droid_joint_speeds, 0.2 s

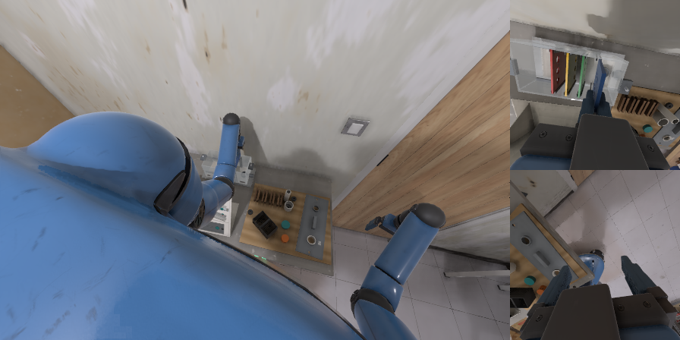R joints 4 20 92 0 -112 -4, 547 -251 216, 0 0 -100, 0 -100 0, 94. L joints 34 27 80 0 -107 -9, 507 504 215, 1 0 -100, 42 -91 0, 9. Torso joints 840. Base. Head 38 55. Camera 87 45 936, 45 35 -82, 62 -79 0

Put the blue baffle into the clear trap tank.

[0.00, 0.00, 0.00, 0.00, 0.00, 0.00, 0.00, 0.00, -0.02, -0.05, 0.00, 0.07, 0.00, 1.00, 0.000, 0.000, 0.000, 0.00, 0.00, 0.00]
